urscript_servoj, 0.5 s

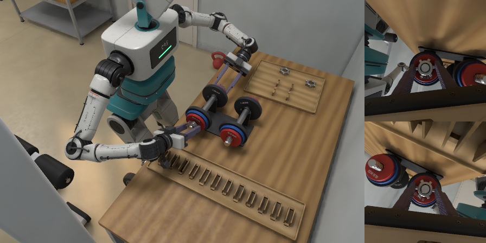R joints -5 54 7 119 114 -72 100, 371 -176 85, 15 90 -41, -95 2 -31, 55. L joints 38 59 -43 107 -52 69 -52, 379 106 84, -16 -90 -41, 95 -2 -32, 55. Torso joints 319. Base. Camera 713 -831 988, -33 56 -76, 87 49 -1
servoj([-0.0851, 0.9346, 0.1266, 2.0834, 1.9877, -1.2568, 1.7423]) # right
rq_move(145) # right
servoj([0.6546, 1.0266, -0.7464, 1.8637, -0.9081, 1.2071, -0.9146]) # left
rq_move(145) # left
set_torso([0.319])
set_base([0.000, 0.000, 0.0000])

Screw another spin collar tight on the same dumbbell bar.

servoj([0.1181, 0.9997, -0.0666, 1.9635, 2.0893, -1.3487, 2.0281]) # right
rq_move(164) # right
servoj([0.5246, 1.1174, -0.6554, 2.0173, -0.9760, 1.0235, -1.1924]) # left
rq_move(164) # left
set_base([0.000, 0.000, -0.0001])
